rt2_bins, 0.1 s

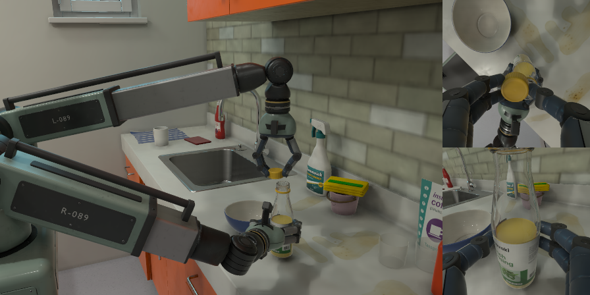R 667 -125 94, 77 61 -17, 62 -78 0, 50, tips 0 -33 145, 12 33 147, -12 34 147. L 666 -98 230, 0 0 -100, 75 -66 0, 27, tips 0 22 145, 12 -22 146, -12 -21 146. Camera 194 -885 540, 37 89 -26, 92 -39 -2

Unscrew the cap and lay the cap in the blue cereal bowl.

0 131 126 129 128 128 128 185 128 128 128 128 128 128 128 128 128 127 146 118 128 128 131 230 128 128 128 128 128 128 128 128 128
